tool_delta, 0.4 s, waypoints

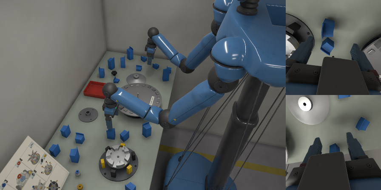R 73 1013 1469, -4 100 4, 25 -3 97, 63. L -150 1027 904, 0 100 0, 23 0 97, 94. Base. Camera 1159, 1 68 73, 100 -2 0

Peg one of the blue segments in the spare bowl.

R486577512501495540493 L500500500
